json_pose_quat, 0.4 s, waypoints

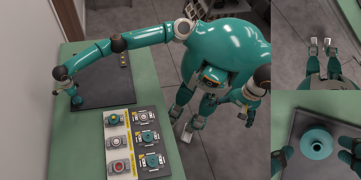R 519 -609 54, -1 0 -100, -53 -85 0, 63, tips 0 -41 145, 12 39 147, -12 40 146. L 363 85 307, 0 0 -100, 0 -100 0, 126, tips 0 75 145, 12 -74 147, -12 -74 147. Base. Camera 779 -90 916, -47 -26 -85, -49 87 1
{"right": {"position": [0.519, -0.609, 0.054], "rotation": [0.001, -0.961, 0.276, 0.005], "gripper": 0.063, "thumb": [0.000, -0.041, 0.145], "index": [0.012, 0.039, 0.147], "middle": [-0.012, 0.040, 0.146]}, "left": {"position": [0.363, 0.085, 0.307], "rotation": [0.001, -1.000, 0.000, -0.001], "gripper": 0.126, "thumb": [0.000, 0.075, 0.145], "index": [0.012, -0.074, 0.147], "middle": [-0.012, -0.074, 0.147]}, "base": [0.000, 0.000, 0.000]}

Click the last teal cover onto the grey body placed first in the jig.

{"right": {"position": [0.519, -0.610, 0.036], "rotation": [0.000, -0.961, 0.275, 0.003], "gripper": 0.064, "index": [0.012, 0.040, 0.147]}}
